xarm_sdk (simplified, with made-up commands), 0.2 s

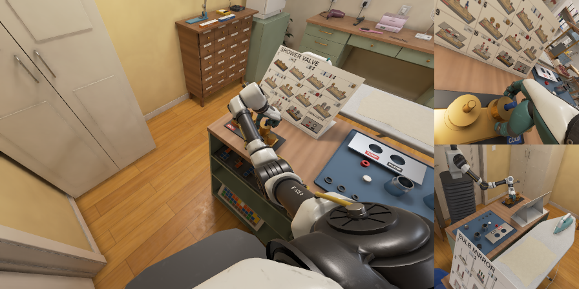R 499 -486 69, 0 1 -100, -16 -99 -1, 62, tips 15 8 125, 24 85 125, 6 85 125, -10 40 62, -21 39 56. Base. Head -25 50. Camera 67 -37 642, 57 -27 -77, -42 -91 0
arm.set_servo_cartesian([499.5, -485.7, 69.0, -179.7, 0.0, -9.1])
arm.set_gripper_position(549)
arm.move_thumb(14.7, 8.3, 124.5)
arm.move_index(24.0, 85.2, 125.3)
arm.move_middle(6.4, 85.4, 125.3)
arm.move_ring(-9.8, 39.9, 61.6)
arm.move_little(-21.3, 39.4, 56.4)
base.move(0.0, 0.0, 0.0)
head.move(-25.0, 50.0)

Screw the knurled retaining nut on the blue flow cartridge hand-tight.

arm.set_servo_cartesian([499.7, -486.6, 69.0, -179.9, -0.4, 20.4])
arm.set_gripper_position(541)
arm.move_thumb(14.8, 8.0, 124.6)
arm.move_index(24.1, 84.7, 125.3)
arm.move_middle(6.4, 84.9, 125.7)
arm.move_ring(-9.9, 40.1, 65.4)
arm.move_little(-21.4, 39.4, 59.3)
head.move(-24.9, 50.0)
